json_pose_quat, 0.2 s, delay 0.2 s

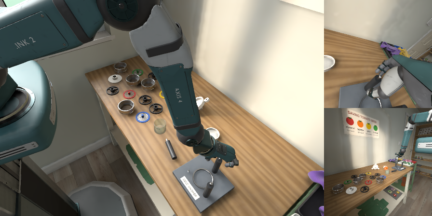R 586 -222 101, 11 12 -99, 80 -61 2, 50, tips 15 14 125, 21 79 125, 4 79 125. Camera 259 -436 718, 30 62 -72, 90 -43 0
{"arm": {"position": [0.586, -0.222, 0.101], "rotation": [0.030, -0.893, -0.443, -0.078], "gripper": 0.050, "thumb": [0.015, 0.014, 0.125], "index": [0.021, 0.079, 0.125], "middle": [0.004, 0.079, 0.125]}}

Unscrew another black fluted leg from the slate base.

{"arm": {"position": [0.585, -0.224, 0.101], "rotation": [0.047, -0.908, -0.403, -0.100], "index": [0.021, 0.080, 0.125]}}
